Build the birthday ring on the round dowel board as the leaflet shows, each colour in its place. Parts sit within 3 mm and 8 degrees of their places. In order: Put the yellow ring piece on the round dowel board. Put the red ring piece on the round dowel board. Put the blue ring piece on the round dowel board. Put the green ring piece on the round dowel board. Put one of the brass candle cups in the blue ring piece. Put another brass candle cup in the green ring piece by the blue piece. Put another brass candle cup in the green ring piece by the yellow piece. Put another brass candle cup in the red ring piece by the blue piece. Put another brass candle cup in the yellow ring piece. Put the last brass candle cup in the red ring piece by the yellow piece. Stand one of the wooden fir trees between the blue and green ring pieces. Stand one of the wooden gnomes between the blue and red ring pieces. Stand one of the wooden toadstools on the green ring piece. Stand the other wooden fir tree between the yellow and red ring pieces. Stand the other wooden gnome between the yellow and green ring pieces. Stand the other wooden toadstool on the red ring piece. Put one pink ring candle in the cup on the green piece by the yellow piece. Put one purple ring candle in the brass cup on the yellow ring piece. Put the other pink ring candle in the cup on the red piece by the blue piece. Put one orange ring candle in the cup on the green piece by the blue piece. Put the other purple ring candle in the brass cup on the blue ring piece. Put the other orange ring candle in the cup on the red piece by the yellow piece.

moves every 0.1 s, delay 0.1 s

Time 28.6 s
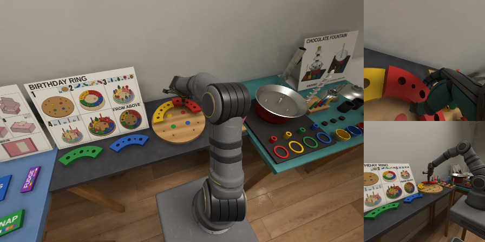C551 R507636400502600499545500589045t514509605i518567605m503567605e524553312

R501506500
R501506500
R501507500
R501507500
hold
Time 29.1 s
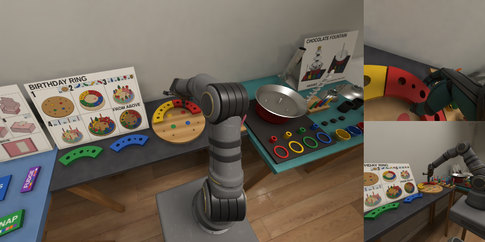C551 R507640400502600499545500589045t513510604i518567606m503567605e524554313

hold
hold
R500501500500499500500
R500501500500498500500t500513499i500492499m501495499
Rt500504500i500497500m500498500
Rt500499500i500501500m500501500
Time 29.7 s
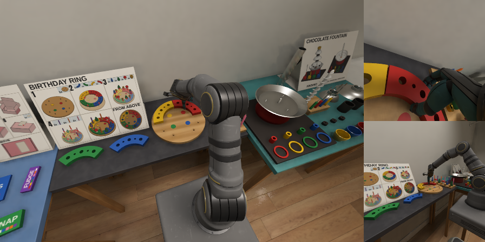C551 R507640400502600499544500590045t513509604i518567606m503567605e524554314

Rt500499500i500501500
Rt500498500i500502500m500502500
Rt500498500i500502500m500502500
Rt500495500i500506500m500506500
Rt500494500i500507500m500507500
Rt499496500
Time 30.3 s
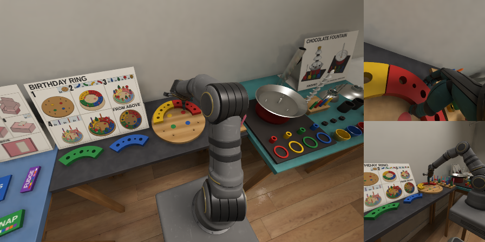C551 R507641400502600499544500590053t513506605i518571606m503571605e524554314

hold
hold
hold
R500494500
R500488500
R498480499500499500500
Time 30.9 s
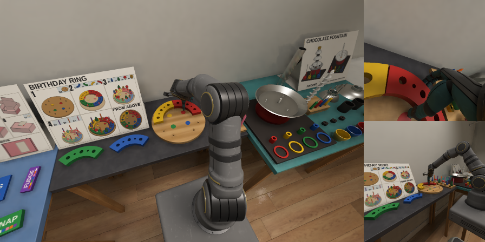C551 R507640400502600499544500590062t513502605i518576606m503576605e524554314

R496475496500498500500
R487477485500495500500
R477484472500491500500
R465492460500487501500
R459496454500485501500
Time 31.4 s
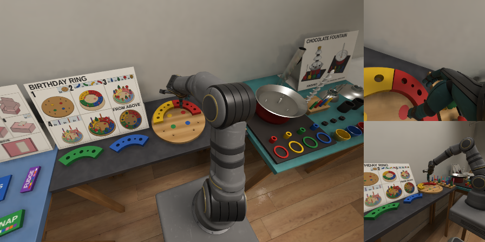C551 R502631394502600499537500593062t513502605i518576606m503576605e524550307

R456499450500484501500
R455500449499483501500
R454500449499483501500
R454500450499483501500
R452500451500483501500
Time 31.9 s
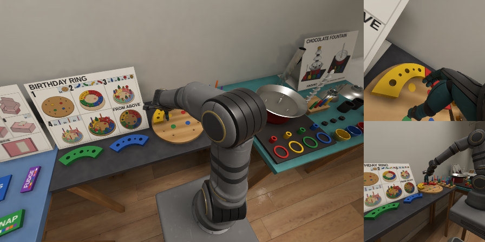C551 R483631373501600500514500599062t513502605i518576606m503576605e522544294

R451501452500483501500
R448502455500483500500
R445502459499483500500
R443504466499483500500e491504512
R442505473499484501500
